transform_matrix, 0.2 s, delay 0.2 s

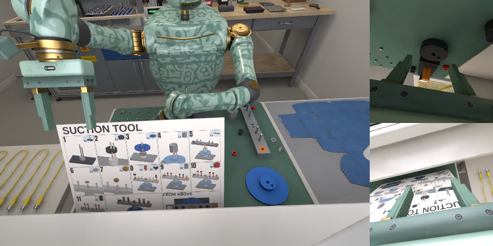R 723 -246 335, 50 -2 -87, -1 -100 2, 75. L 536 -154 55, 0 -59 -80, 100 1 0, 72. Base. Camera 986 -5 577, -72 -2 -70, 2 100 -5
right matrix: 0.868 -0.006 0.497 0.723 0.004 -1.000 -0.018 -0.246 0.497 0.018 -0.868 0.335; gripper: 0.075
left matrix: -0.009 1.000 0.001 0.536 0.804 0.008 -0.594 -0.154 -0.594 -0.004 -0.804 0.055; gripper: 0.072
base: 0.000 0.000 0.000

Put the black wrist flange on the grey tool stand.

right matrix: 0.868 -0.006 0.497 0.722 0.004 -1.000 -0.019 -0.246 0.497 0.018 -0.868 0.335
left matrix: -0.008 1.000 0.003 0.537 0.804 0.008 -0.595 -0.154 -0.595 -0.003 -0.804 0.028
